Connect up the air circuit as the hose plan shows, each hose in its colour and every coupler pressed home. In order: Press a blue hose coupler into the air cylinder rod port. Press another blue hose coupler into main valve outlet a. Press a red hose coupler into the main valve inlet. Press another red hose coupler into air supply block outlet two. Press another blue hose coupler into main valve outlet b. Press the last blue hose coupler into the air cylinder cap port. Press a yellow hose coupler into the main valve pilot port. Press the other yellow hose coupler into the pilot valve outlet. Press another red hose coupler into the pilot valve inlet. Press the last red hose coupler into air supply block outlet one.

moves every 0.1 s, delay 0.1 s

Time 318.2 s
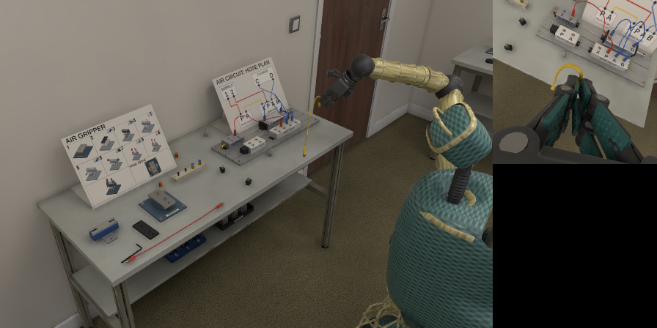C535 R585720681452581533558501581005e717714702

hold
hold
hold
hold
hold
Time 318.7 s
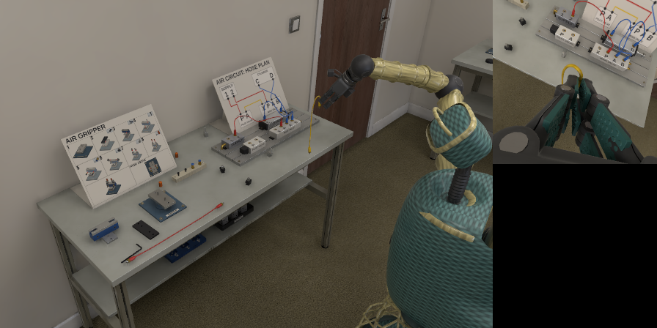C535 R585720681452581533558501581005e717714702

hold
hold
hold
hold
hold
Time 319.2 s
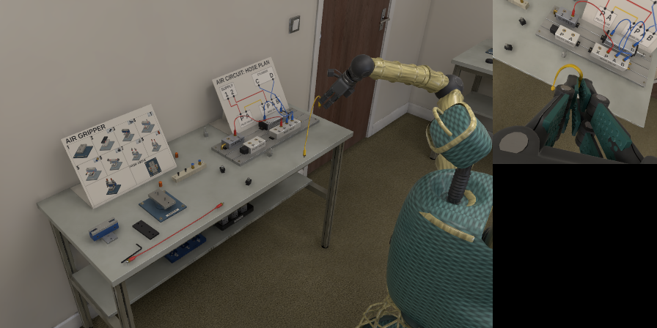C535 R585720681452581533558501581005e717714702

hold
hold
hold
hold
hold
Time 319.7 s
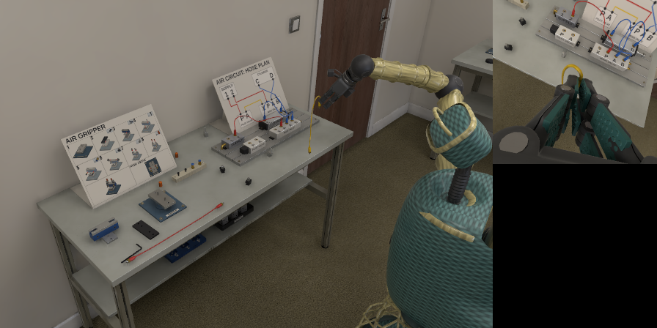C535 R585720681452581533558501581005e717714702

hold
hold
hold
hold
hold
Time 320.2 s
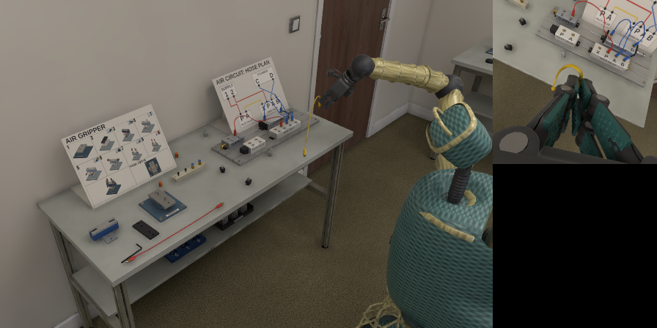C535 R585720681452581533558501581005e717714702

hold
hold
hold
hold
hold
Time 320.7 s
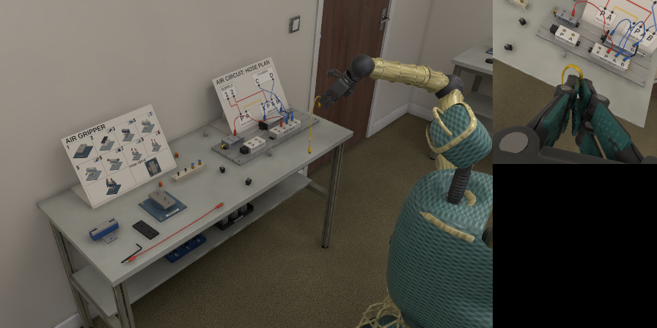C535 R585720681452581533558501581005e717714702

hold
hold
hold
hold
hold
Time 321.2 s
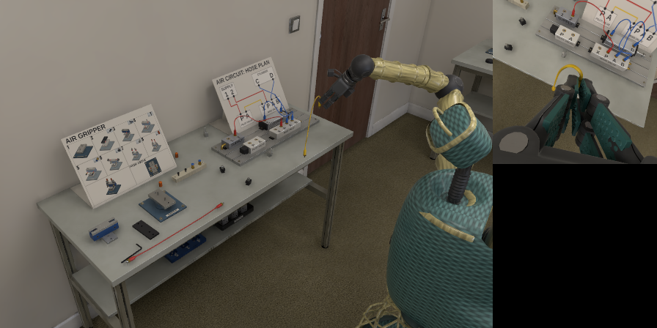C535 R585720681452581533558501581005e717714702

hold
hold
hold
hold
hold
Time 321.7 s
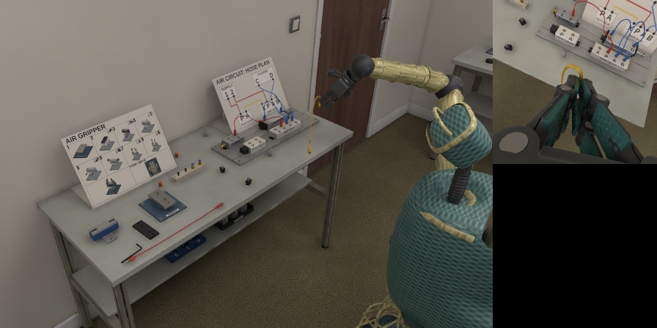C535 R585720681452581533558501581005e717714702

hold
hold
hold
hold
hold
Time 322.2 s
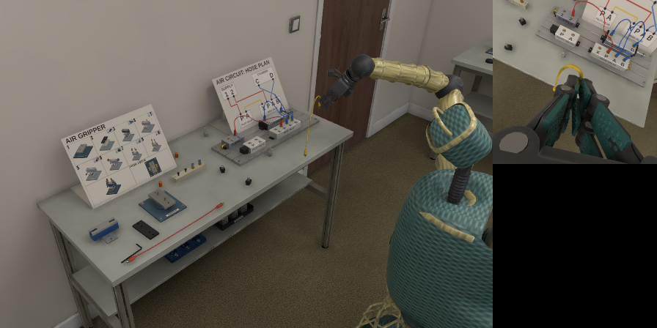C535 R585720681452581533558501581005e717714702

hold
hold
R497501501
R491503504
R476507513
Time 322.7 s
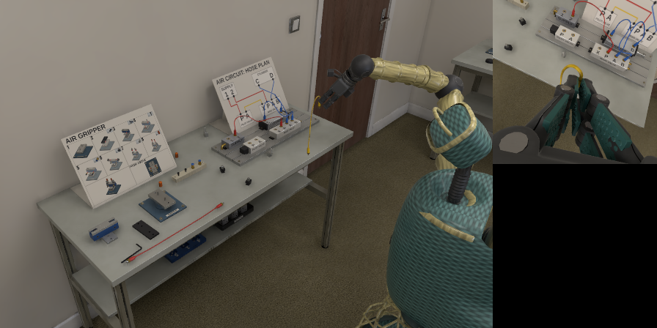C535 R585720681452581533558501581005e717714702

R462512522501499500500e475498504
R454517529e470500505
R455521534501499501500e472503505
R459526537501498502500e477508506
R464531540501498502500e481512506
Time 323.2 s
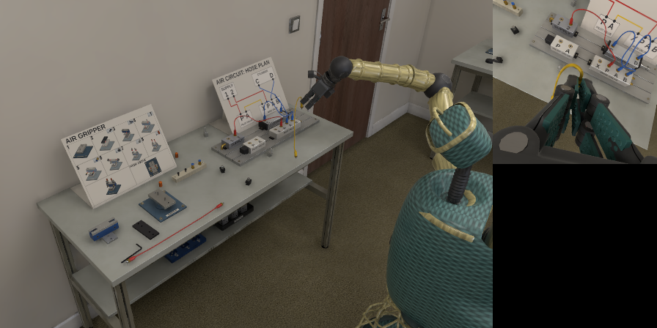C535 R566727693453582533557500582005e704713703

R471536542e486516507
R477538542501498501500
R484541542
R488543542501498502500
R490543543501498502500e499523507
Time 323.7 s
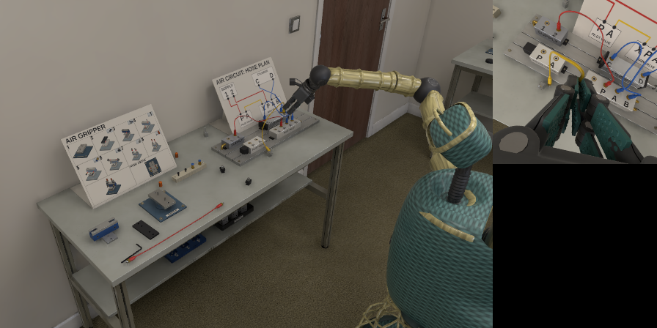C535 R550746716451581532554500584005e696721706

R492543543501498501500e497521506
R491542539501498501500e495518505
R490537531501498501500e494515504
R493525518e494511503
R497513507
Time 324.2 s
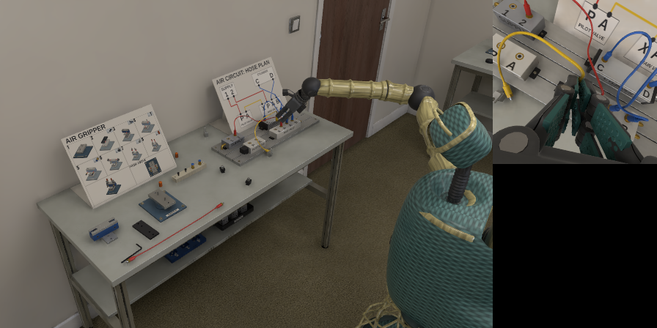C535 R545769737448580530551500586005e693730709

R500503501
hold
hold
hold
R500504499499500500500
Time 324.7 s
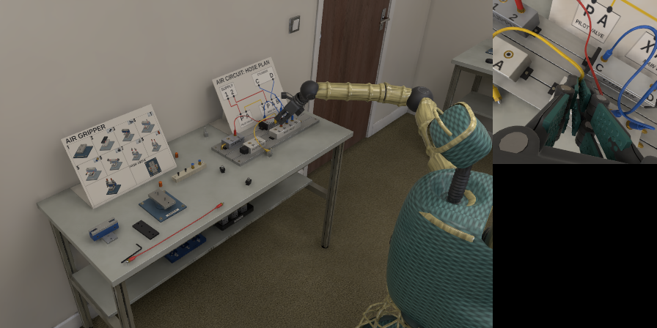C535 R544772739448580530551500586005e693732710

R501509499
R501512499499500500500
R500512499
R500509499
R500507499
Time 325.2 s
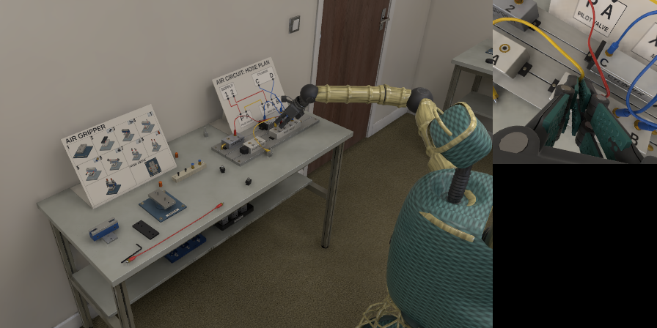C535 R544778739448580529551501586005e693733710

R500505499
R500506499
R500509499
R500511499
R499513499
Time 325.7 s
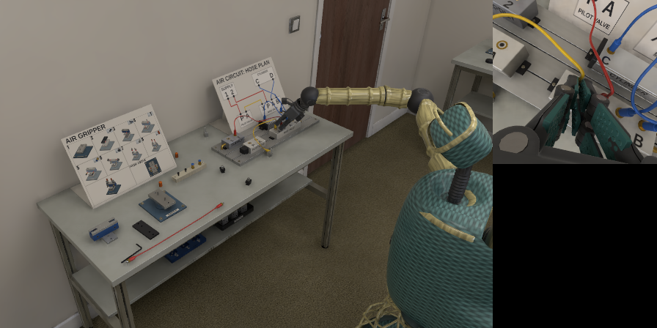C535 R544780739447579530551501586005e694734710

R499515499
hold
hold
R500505500e495504501
R500500500e497500500
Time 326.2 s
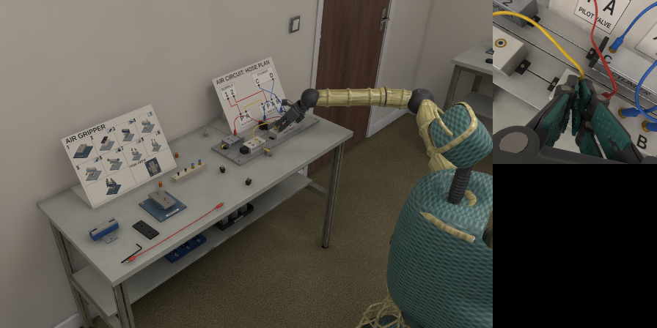C535 R544781738446579530551501586005e694735710

R500499500e497499500
hold
R499499499
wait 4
R499499499
hold
hold
R499499499500500500518
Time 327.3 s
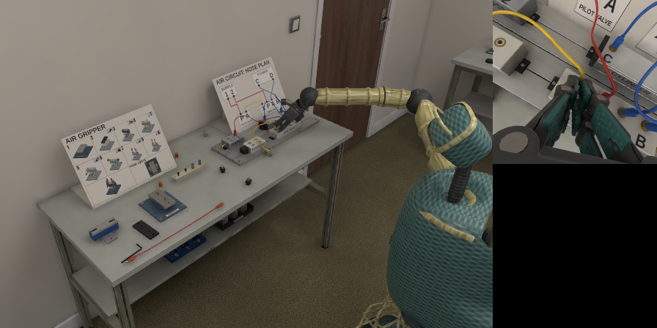C535 R544781739448581529551501586005e693735710

hold
hold
hold
R503496499
R506491496
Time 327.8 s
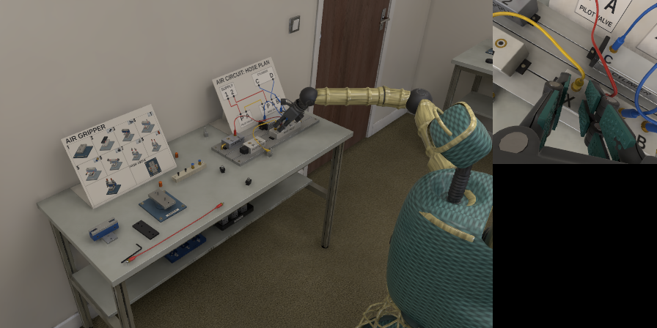C535 R544781738448581529551501586024e693735710

R510483492
R512476488
R504474482499501499500
R487480471498503497500e481486497
R469487463496507494500e456481495
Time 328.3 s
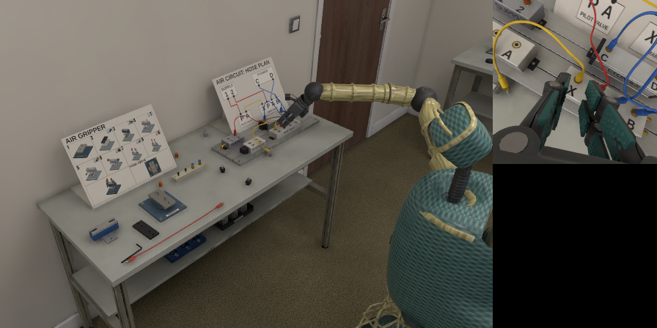C535 R548771733449581529551502586024e697731710

R457493459493511490500e436476491
R453498459491514488500e425475486
R452505460490515487500e422480481
R458513468491514488500e431488480
R469519479493511491500e447497484
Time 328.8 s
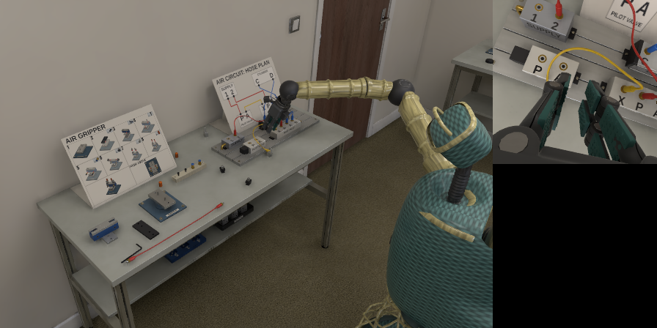C535 R527769713470592526568502573024e664720703

R481520489496507495500e468504491
R490516496e485507497
R496509499500500500500
R499503499
hold
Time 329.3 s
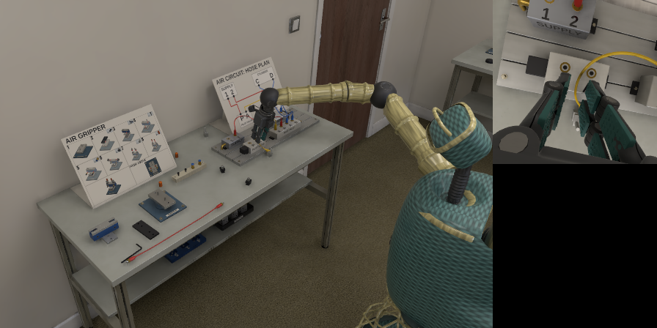C535 R517777707481596522576500565024e648721699

R501500501
R501500501
hold
R499500499
R498507502
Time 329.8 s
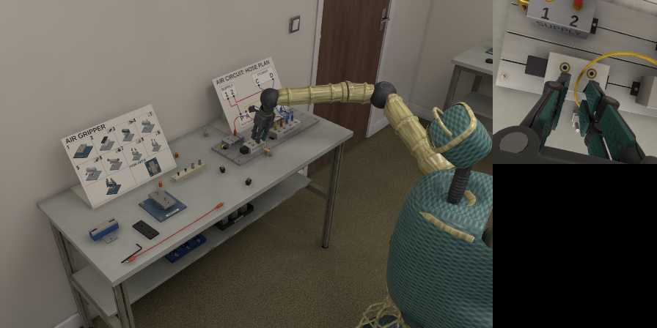C535 R517778707481596522576500565024e648721699

R496513505
R496513505
R498508502
R500503500
hold
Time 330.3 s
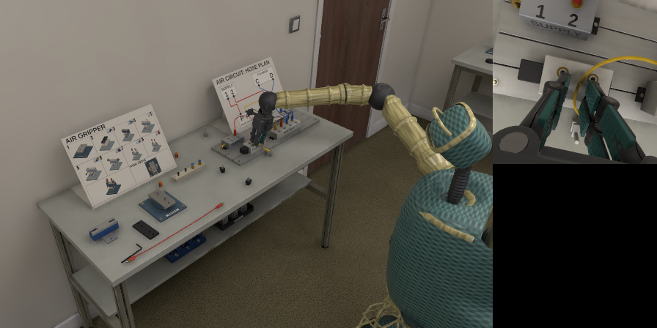C535 R516783709481596522576500565024e647723699

hold
R500500500500500500476
hold
hold
hold
